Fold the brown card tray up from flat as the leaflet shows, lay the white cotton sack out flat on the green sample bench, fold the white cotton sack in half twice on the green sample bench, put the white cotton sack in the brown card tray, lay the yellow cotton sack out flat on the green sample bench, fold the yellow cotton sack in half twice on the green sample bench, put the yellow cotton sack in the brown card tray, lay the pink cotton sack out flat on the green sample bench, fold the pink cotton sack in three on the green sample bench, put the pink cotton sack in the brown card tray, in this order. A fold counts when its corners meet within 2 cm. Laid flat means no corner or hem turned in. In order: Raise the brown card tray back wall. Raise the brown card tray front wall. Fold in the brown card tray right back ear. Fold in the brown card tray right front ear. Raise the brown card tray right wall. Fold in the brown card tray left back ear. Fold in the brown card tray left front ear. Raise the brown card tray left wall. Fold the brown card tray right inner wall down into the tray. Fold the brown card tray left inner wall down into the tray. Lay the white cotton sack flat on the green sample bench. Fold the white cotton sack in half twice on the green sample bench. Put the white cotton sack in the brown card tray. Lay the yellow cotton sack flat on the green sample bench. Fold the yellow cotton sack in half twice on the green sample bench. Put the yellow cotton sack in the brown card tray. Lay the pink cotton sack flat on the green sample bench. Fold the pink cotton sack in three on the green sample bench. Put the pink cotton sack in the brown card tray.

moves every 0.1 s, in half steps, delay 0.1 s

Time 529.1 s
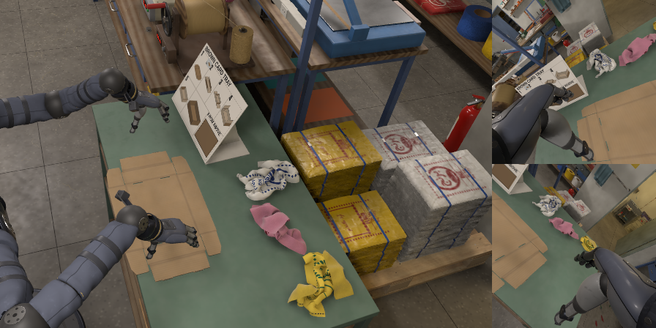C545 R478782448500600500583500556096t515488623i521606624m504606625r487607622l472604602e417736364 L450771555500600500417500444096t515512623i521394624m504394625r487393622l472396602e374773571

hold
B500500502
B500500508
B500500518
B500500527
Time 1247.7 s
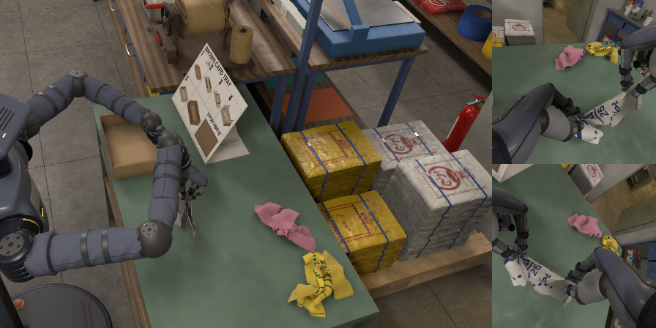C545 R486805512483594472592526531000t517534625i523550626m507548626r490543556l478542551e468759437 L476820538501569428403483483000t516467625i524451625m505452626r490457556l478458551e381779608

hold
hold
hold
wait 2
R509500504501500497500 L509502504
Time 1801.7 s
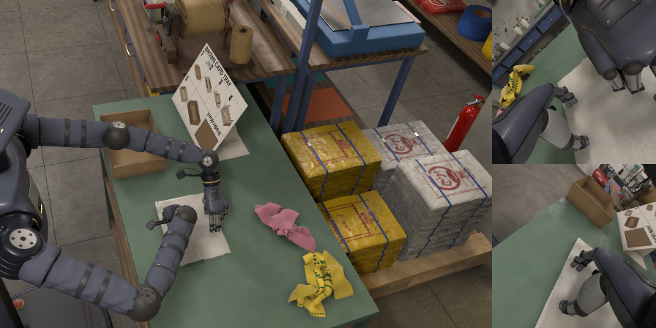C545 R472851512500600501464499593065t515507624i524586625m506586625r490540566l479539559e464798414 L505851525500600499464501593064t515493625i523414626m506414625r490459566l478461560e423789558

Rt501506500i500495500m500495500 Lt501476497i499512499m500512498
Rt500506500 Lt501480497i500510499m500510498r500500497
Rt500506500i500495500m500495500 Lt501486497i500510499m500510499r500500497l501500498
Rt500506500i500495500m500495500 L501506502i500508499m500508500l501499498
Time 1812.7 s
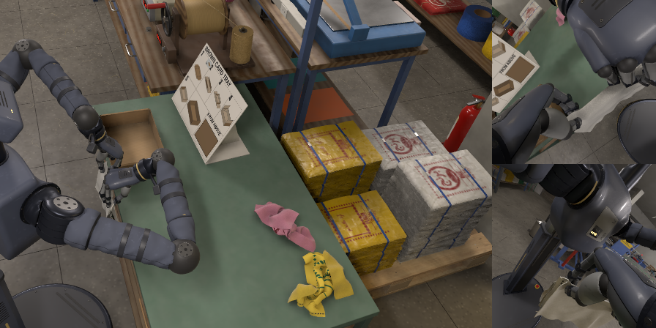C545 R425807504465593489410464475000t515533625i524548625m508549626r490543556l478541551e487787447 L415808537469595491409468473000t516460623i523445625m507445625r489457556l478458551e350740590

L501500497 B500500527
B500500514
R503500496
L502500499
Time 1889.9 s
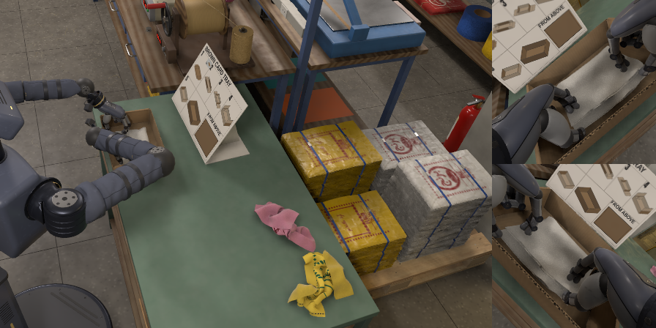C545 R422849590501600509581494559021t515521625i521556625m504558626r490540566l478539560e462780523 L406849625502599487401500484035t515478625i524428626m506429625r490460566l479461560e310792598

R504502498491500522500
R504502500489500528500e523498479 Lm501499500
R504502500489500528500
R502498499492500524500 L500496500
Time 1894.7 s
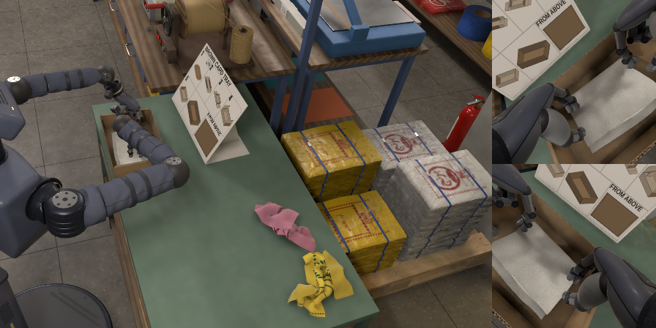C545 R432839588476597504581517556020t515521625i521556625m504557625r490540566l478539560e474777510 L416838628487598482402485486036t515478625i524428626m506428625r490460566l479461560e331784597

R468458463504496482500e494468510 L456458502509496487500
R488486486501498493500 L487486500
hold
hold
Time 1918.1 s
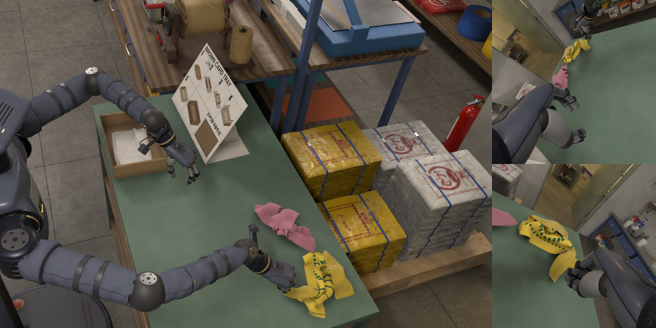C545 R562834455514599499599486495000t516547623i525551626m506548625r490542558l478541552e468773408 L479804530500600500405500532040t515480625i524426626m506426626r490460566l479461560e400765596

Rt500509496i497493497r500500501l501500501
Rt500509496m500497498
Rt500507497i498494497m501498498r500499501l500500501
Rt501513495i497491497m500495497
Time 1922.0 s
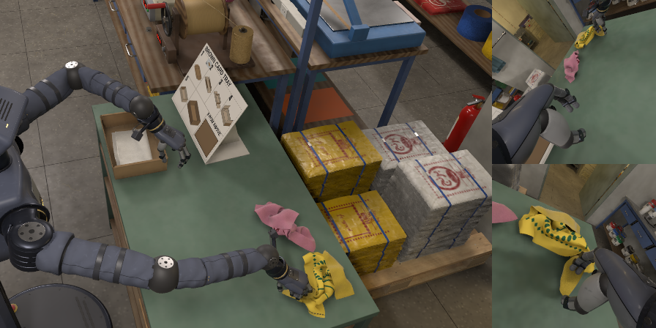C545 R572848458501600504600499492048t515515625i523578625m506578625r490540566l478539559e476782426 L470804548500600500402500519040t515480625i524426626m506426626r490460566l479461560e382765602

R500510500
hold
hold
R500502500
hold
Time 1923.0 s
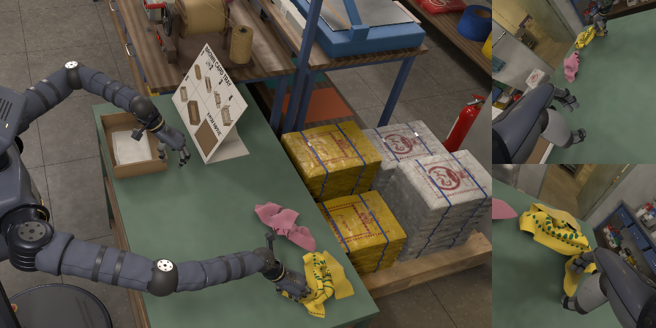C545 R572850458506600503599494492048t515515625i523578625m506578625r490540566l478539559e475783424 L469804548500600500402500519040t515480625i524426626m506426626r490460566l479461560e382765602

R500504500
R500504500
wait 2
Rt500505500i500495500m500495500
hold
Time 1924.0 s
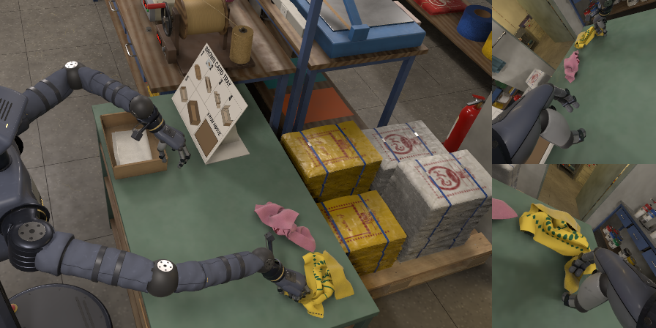C545 R572850458507600503599494492037t515520625i523572625m506573625r490540566l478539559e475783424 L469804548500600500402500519040t515480625i524426626m506426626r490460566l479461560e382765602

Rt500505499i500496500m500496500
Rt500505500i500496501m500496501
R497506499t500504500i500496500m500496501
Rt500503500i500495500m500496501
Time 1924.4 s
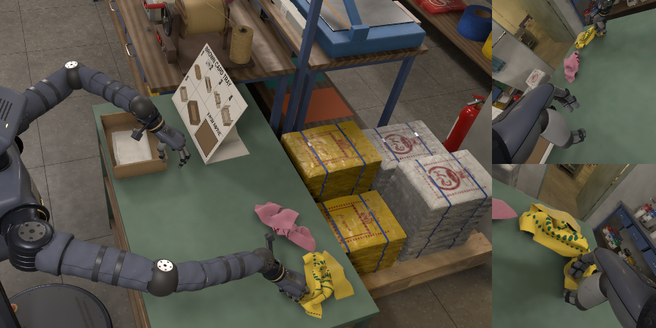C545 R573850459507600503599494492026t515526624i523567625m506567625r490540566l478539559e475783424 L469804548500600500402500519040t515480625i524426626m506426626r490460566l479461560e382765602

R499508498t500504500i500494500m500495500
R500508500t500504500m500496500
Rt500504500i500494500m500496501
Rt500504500i500494500m500497501
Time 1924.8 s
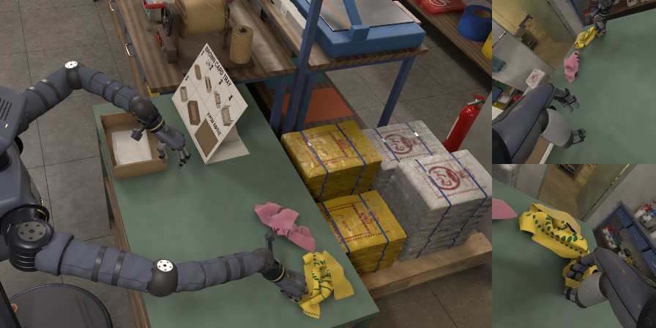C545 R573850458507600503599493492016t515531624i523561626m506561624r490540566l478539559e475783424 L469804548500600500402500519040t515480625i524426626m506426626r490460566l479461560e382765602

Rt500505500i500494500m500496501
R497506499t500505500i500494500m500496501
Rt500505500i500493500m500496501
Rt500506500i500493499m500496501
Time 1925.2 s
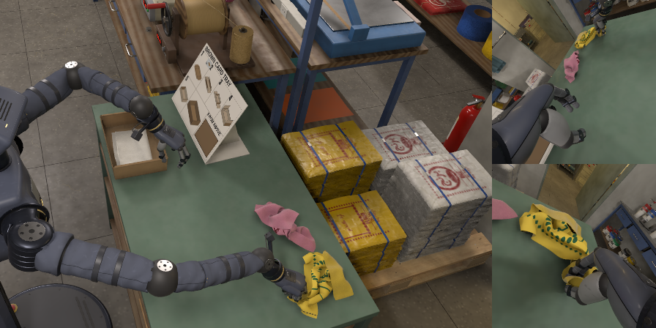C545 R572850459507600503599494492006t515535625i524555626m506556625r490540566l478539559e475783424 L469804548500600500402500519040t515480625i524426626m506426626r490460566l479461560e382765602

Rt500507499i500493498m500495500
Rt500508499m500495500
Rt500504499m500495500
Rt501509497i498496498m500498499
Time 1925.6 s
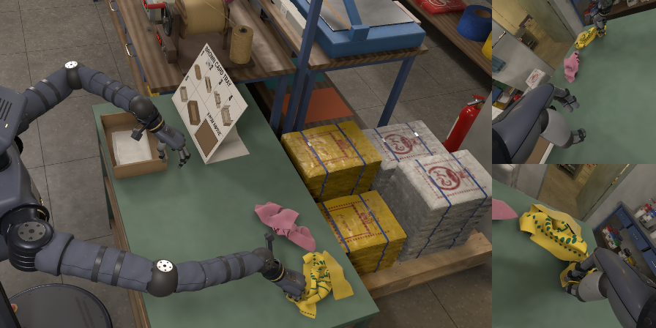C545 R572850459507600503599494492000t515536626i525550626m506551625r490540566l478539559e475783424 L469804548500600500402500519040t515480625i524426626m506426626r490460566l479461560e382765602

Rt501514496i497494498m499497498r500500498l501500498
R500508500t502518494i497493497m499496497r500500497
Rl501500497
Rt502516495r500500497
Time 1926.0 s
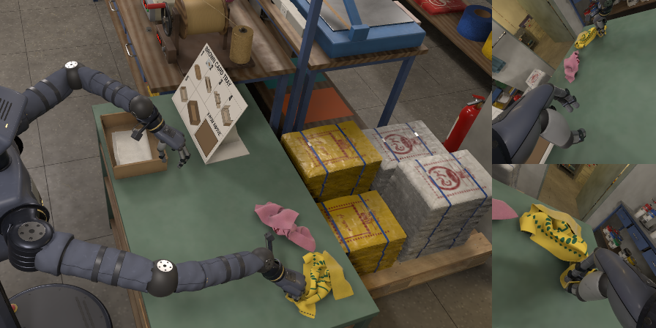C545 R572850459507600503599494492000t515538625i524550626m506550624r490540564l479539558e475783424 L469804548500600500402500519040t515480625i524426626m506426626r490460566l479461560e382765602

R499506498r500500497l501500498
Rl500500498
Rr500500497l500500498
Rl500500498
Rr500501497l500501498
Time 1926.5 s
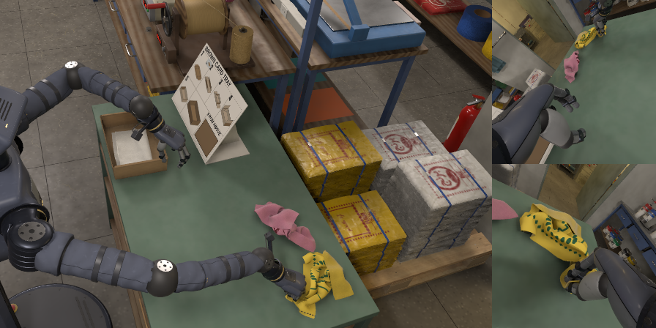C545 R572850459506600503599494492000t515539625i525550626m506550624r490540560l479539554e475783424 L469804548500600500402500519040t515480625i524426626m506426626r490460566l479461560e382765602

Rt502521492i496489496m500493497
Rt503527489i495487494m500490495l500501499
R497500499r500501499l500501499
R496492500m498490495l500501499
R487474500i496485494r500501499l500501499
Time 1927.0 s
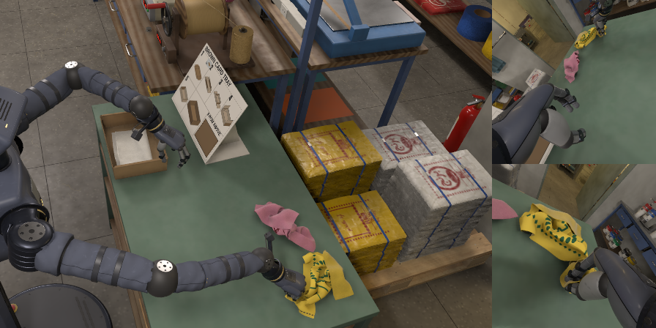C545 R572850459506600503599494492000t516539625i524551626m508550624r490541557l478541552e475783423 L469804548500600500402500519040t515480625i524426626m506426626r490460566l479461560e382765602

R475448499r499501499
R465428502
R462422504r500501499
R466432504i493488495r500501499
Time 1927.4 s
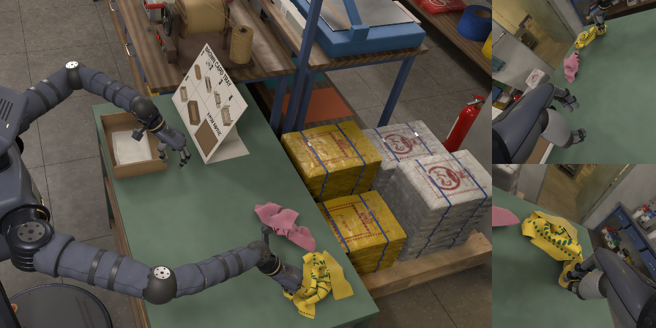C545 R567840459507600503599494492000t515541625i527549625m505548624r490542556l478542551e474777414 L470804548500600500402500519040t515480625i524426626m506426626r490460566l479461560e382765602

R475448504
R483468502e496478484
hold
R498496501
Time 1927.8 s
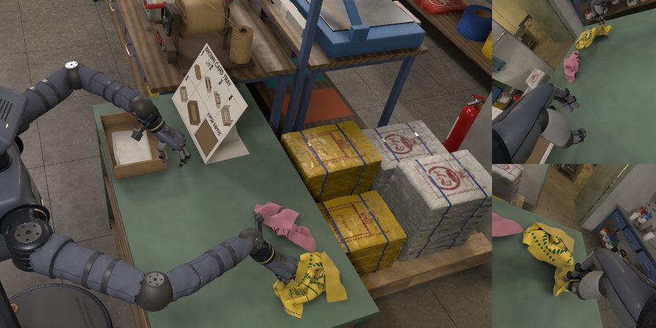C545 R561829460507600503599494491000t515541625i527549625m505548624r490543556l478542551e472771408 L470804548500600500402500519040t515480625i524426626m506426626r490460566l479461560e382765602

hold
hold
hold
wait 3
R485484501500496500500 L493502508500502500500
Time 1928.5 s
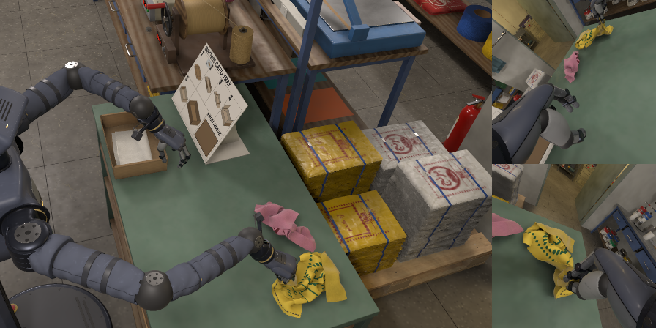C545 R561828460506600503599494492000t515541625i527549625m505548624r490543556l478542551e472771408 L470804548500600500402500519040t515480625i524426626m506426626r490460566l479461560e382765602

R467466501498492501500 L484504517499504498500
R448444500497488499500 L474504529500506496500
R433430501497486499500 L467506537500510496500
R428424499496484502500 L465508541498510496500
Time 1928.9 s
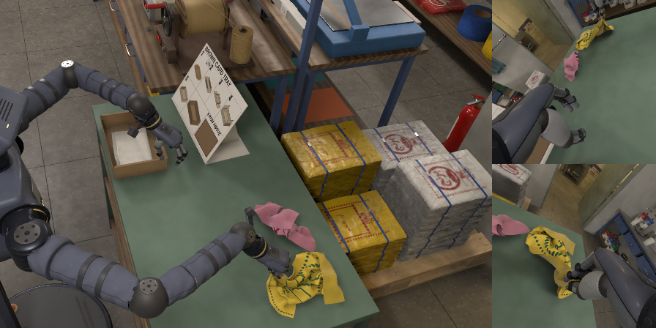C545 R553820460507600502600493499000t515541625i527549625m505548624r490543556l478542551e470768402 L466805552502600500403502522040t515480625i524426626m506426626r490460566l479461560e378767604

R428426503497482504500 L464510539498510496500
R427434515497482504500 L462510540499508494500
R427442528497480504500e486474480 L457510540499506494500
R423452544498478505500 L450510539497506495500
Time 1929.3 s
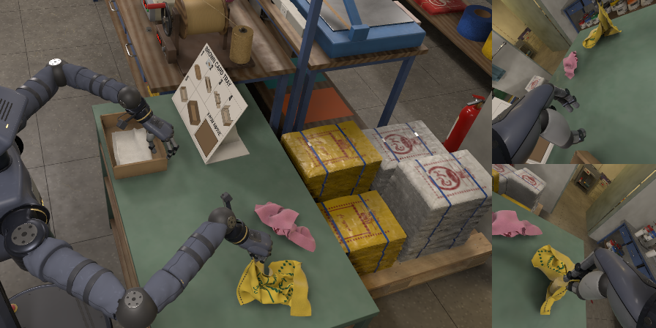C545 R537805462505600501599495512000t515541625i527549625m505548624r490543556l478542551e465764392 L458807561506600499404506529040t515480625i524426626m506426626r490460566l479461560e366770610

R423458555498478505500 L447510541497504495500e424504518
R424460559498478505500 L445510542496504493500
R424460559500478504500 L446510539496504493500
R424462559500478504500 L446512539496504493500
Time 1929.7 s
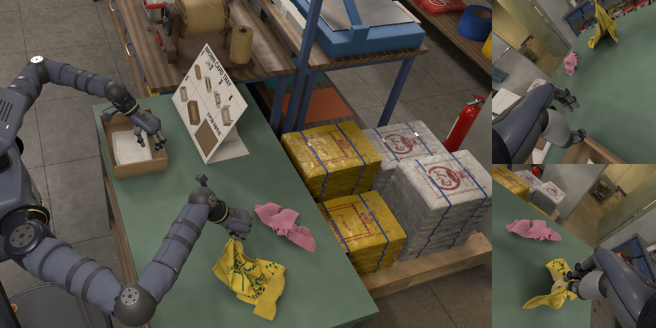C545 R521795473503600500596497528000t515541625i527549625m505548624r490543556l478542551e464760392 L447809570511599496406512532040t515480625i524426626m506426626r490460566l479461560e349772614

R425462561499478503500e510476524 L446512539498504492500
R430466565499478503500e512470532 L449512533498504492500
R433474572499476503500 L456514524496504493500
R442484579499474503500 L467518515495506491500
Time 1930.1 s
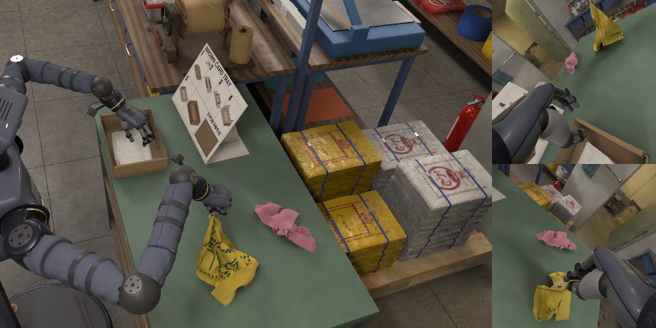C545 R507788485501600500591499542000t515541625i527549625m505548624r490543556l478542551e466755397 L437811577516598494408517534040t515480625i524426626m506426626r490460566l479461560e332774614

R450490586499472503500 L475518508495506489500
R452494590501472502500 L477518503494506488500
R449496589501472502500e517486563 L477518503494506488500
R449494589502472499500e513484565 L476518501494506488500
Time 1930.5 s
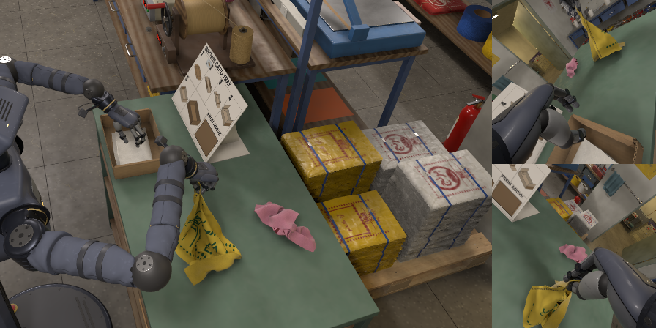C545 R493786506500600499579501561000t515541625i527549625m505548624r490543556l478542551e471752410 L430815579525596489412528538040t515480625i524426626m506426626r490460566l479461560e321775613

R451492585502474499500e510488569 L477518503494506488500
R460494572500478500500e508492559 L483514502496504488500
R472498550500484500500 L489510501498502492500
R486500525 L494506501
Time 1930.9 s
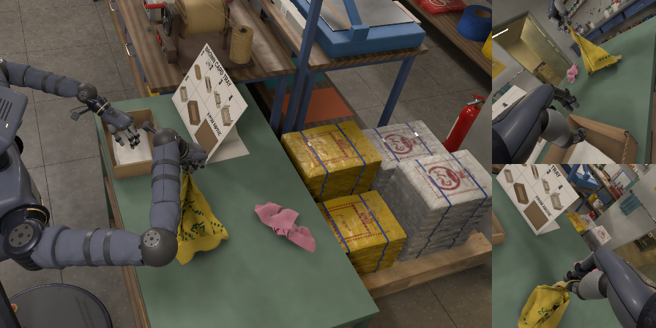C545 R484784524500600499567501575000t515541625i527549625m505548624r490543556l478542551e473749424 L426818579533593485416537540040t515480625i524426626m506426626r490460566l479461560e313775611

R496500506503498501500
hold
hold
hold
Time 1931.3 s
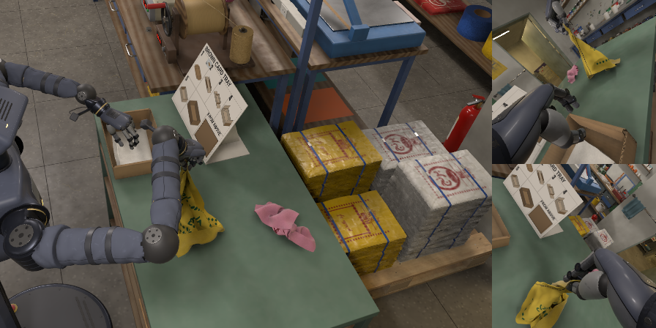C545 R483785525500600500565500576000t515541625i527549625m505548624r490543556l478542551e474749427 L426819579534593484416537540040t515480625i524426626m506426626r490460566l479461560e312775610

B500500496
B500500483
B500500465
R504500494 L504498494 B500500454
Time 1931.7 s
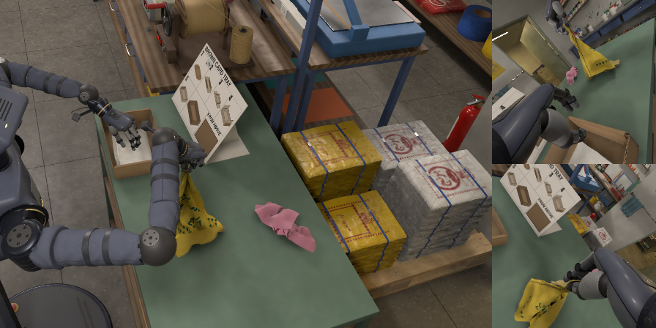C545 R484785521500600500567500574000t515541625i527549625m505548624r490543556l478542551e473749424 L429819577533593483417537542040t515480625i524426626m506426626r490460566l479461560e315775611

B500500454
L501500497 B500500466
B500500485
R495498507 L495500507
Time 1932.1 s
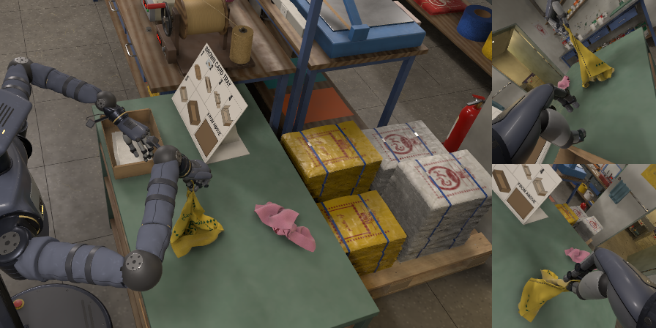C545 R490785504500600501576500565000t515541625i527549625m505548624r490543556l478542551e465749409 L441819566531593480423537552040t515480625i524426626m506426626r490460566l479461560e333775614

L496500506
hold
hold
hold
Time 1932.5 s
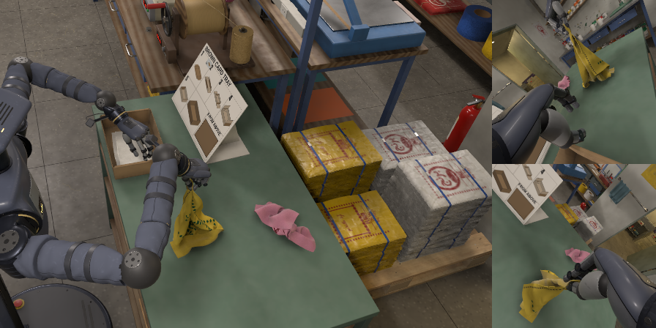C545 R489784506500600500576500566000t515541625i527549625m505548624r490543556l478542551e465749409 L440819567531593479423537552040t515480625i524426626m506426626r490460566l479461560e333775614

hold
hold
hold
hold
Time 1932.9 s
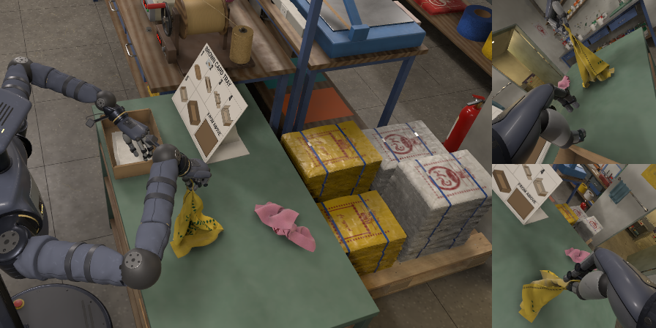C545 R489784505500600500576500566000t515541625i527549625m505548624r490543556l478542551e465749409 L440819567531593480423537552040t515480625i524426626m506426626r490460566l479461560e333775614

R501494497e500494500 L500492500e500494500
R500482500e500482500 L500482500e500482500
R498470501e500470500 L500472500e500470500
R498460501e500462500 L499462498e500462500
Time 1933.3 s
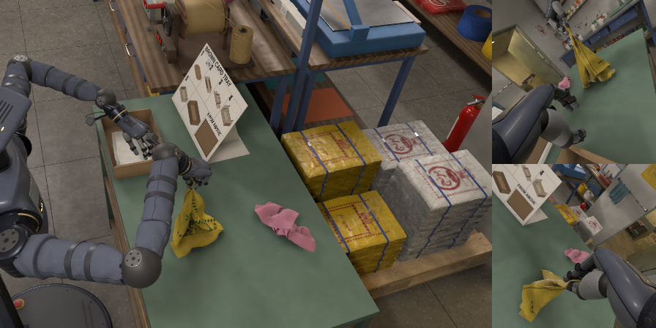C545 R489782505500600500576500565000t515541625i527549625m505548624r490543556l478542551e465747409 L440816567531593480423537552040t515480625i524426626m506426626r490460566l479461560e333773614

R499452498e500458500 L499452498e500458500
R499448498e498454501 L500446500e498456501
R500456500e498458501 L500456500e500460500
R500464500e501464502 L500466500e500466500
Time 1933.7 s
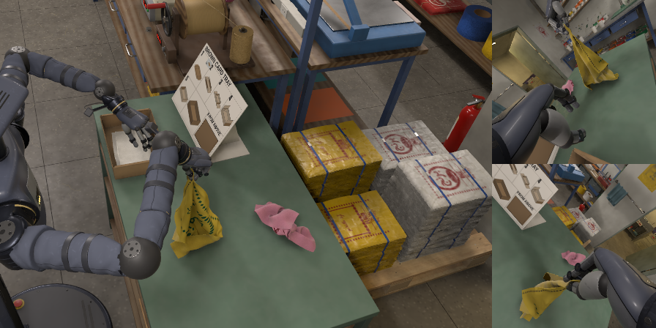C545 R489771505500600500576500565000t515541625i527549625m505548624r490543556l478542551e465738409 L441806567531593480423537552040t515480625i524426626m506426626r490460566l479461560e333764614

R500460500e500462500 L500462500e500462500
R500462500e500462500 L500462500e500462500
R500462500e500462500 L500462500e500462500
R500464500e500462500 L499464498e500462500
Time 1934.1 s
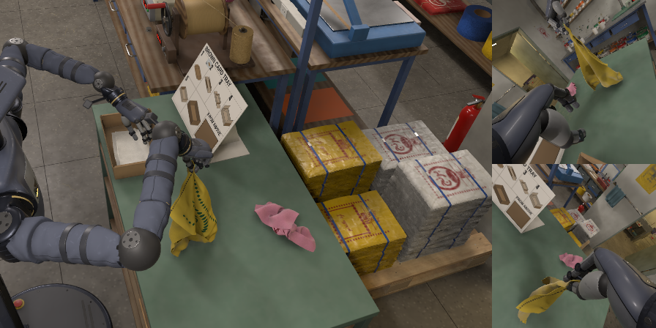C545 R489763505500600500576500565000t515541625i527549625m505548624r490543556l478542551e465730409 L440798567531593480423537552040t515480625i524426626m506426626r490460566l479461560e333756614

R500464500e500464500 L500462500e500462500
R500464500e500464500 L500464500e500464500
R500460500e500464500 L500462500e500464500
R500462500e500464500 L500462500e500464500
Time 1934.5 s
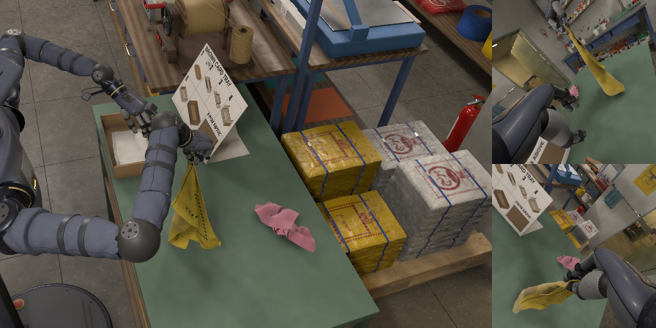C545 R489755505500600500576500565000t515541625i527549625m505548624r490543556l478542551e465722409 L441790567531593480423537552040t515480625i524426626m506426626r490460566l479461560e333748614

R499466498e500464500 L498464501e500464500
R499466498e500464500 L498466501e500464500
R500464500e500464500 L499466498e500464500
R500462500e500464500 L499464498e500464500
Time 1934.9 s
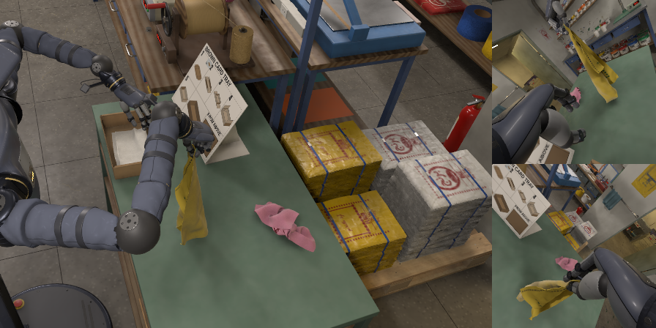C545 R489747505500600500576500565000t515541625i527549625m505548624r490543556l478542551e465714409 L440782567531593480423537552040t515480625i524426626m506426626r490460566l479461560e333740614

R500464500e500464500 L500464500e500464500
R500464500e500464500 L500464500e500464500
R500468500e502466499 L500466500e500466500
R500474500e502466499 L500474500e502464499
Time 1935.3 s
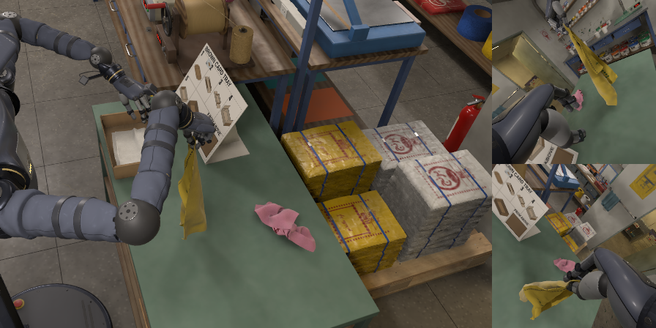C545 R489739505500600500576500565000t515541625i527549625m505548624r490543556l478542551e465706409 L440774567531593480423537552040t515480625i524426626m506426626r490460566l479461560e333732614

R499484498 L500486500e500478500
R499496498 Le498492501
hold
hold
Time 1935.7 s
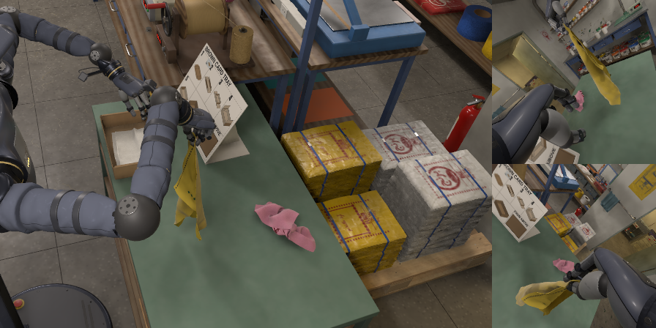C545 R489737505500600500576500566000t515541625i527549625m505548624r490543556l478542551e465701409 L440771567531593480423537552040t515480625i524426626m506426626r490460566l479461560e333727614

hold
hold
hold
hold
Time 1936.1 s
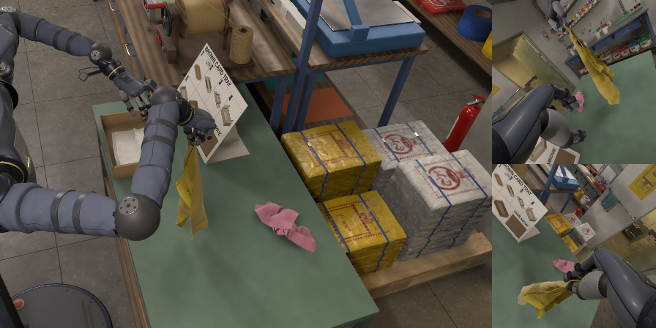C545 R489737505500600500576500566000t515541625i527549625m505548624r490543556l478542551e465701409 L440771567531593480423537552040t515480625i524426626m506426626r490460566l479461560e333727614

hold
hold
hold
hold
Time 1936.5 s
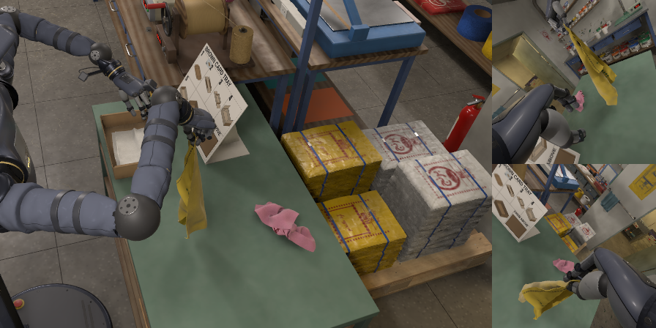C545 R489737505500600500576500565000t515541625i527549625m505548624r490543556l478542551e465701409 L440771567531593480423537552040t515480625i524426626m506426626r490460566l479461560e333727614

hold
hold
hold
hold
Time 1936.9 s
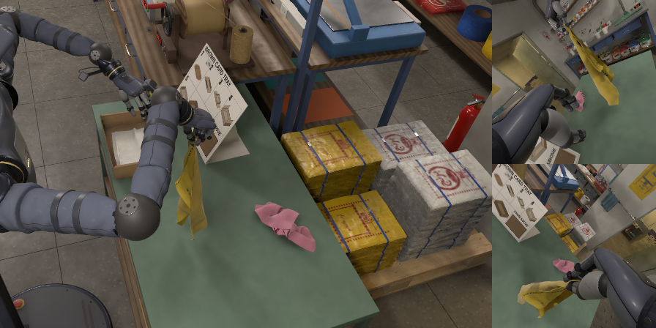C545 R489737505500600500576500566000t515541625i527549625m505548624r490543556l478542551e465701409 L440771567531593480423537552040t515480625i524426626m506426626r490460566l479461560e333727614

hold
hold
hold
hold
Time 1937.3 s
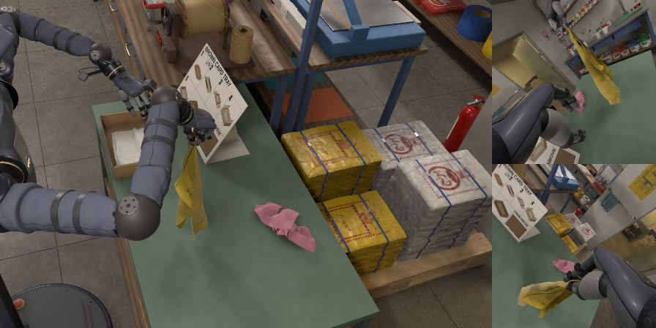C545 R489737505500600500576500566000t515541625i527549625m505548624r490543556l478542551e465701409 L440771567531593480423537552040t515480625i524426626m506426626r490460566l479461560e333727614

hold
hold
hold
hold
